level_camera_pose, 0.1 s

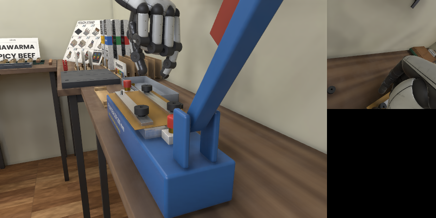R -22 78 536, 0 100 -1, 84 0 -54, 19, tips 21 38 176, 22 96 178, 9 61 105, -14 57 94, -30 56 84. Base. Camera 205, 0 31 95, 100 0 0
R494520384500600499584500446019t500500500i500500500m500500500r500500500l500500500 B500500500

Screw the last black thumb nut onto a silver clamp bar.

R495520386500600500591500459019
